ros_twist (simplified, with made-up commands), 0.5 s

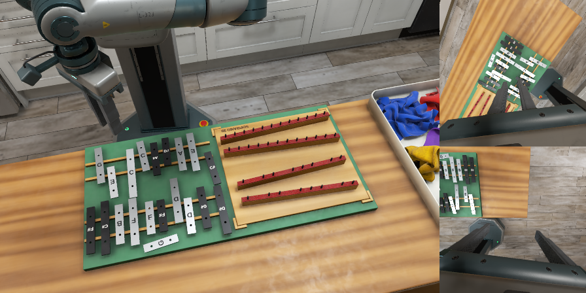R 479 -365 1140, 0 0 -100, 0 -100 0, 128. L 611 40 1147, 1 1 -100, -68 -74 -1, 28. Base. Camera 1095 259 1727, -57 1 -82, 6 100 -3

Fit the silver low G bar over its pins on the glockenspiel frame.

right_twist: {linear: {x: 0.001, y: 0.000, z: 0.000}, angular: {x: 0.00, y: 0.00, z: 0.00}}
right_gripper: {position: 0.128}
left_twist: {linear: {x: -0.125, y: -0.154, z: -0.093}, angular: {x: -0.01, y: 0.00, z: -1.47}}
left_gripper: {position: 0.028}
cmd_vel: {linear: {x: 0.000, y: 0.000}, angular: {z: 0.000}}
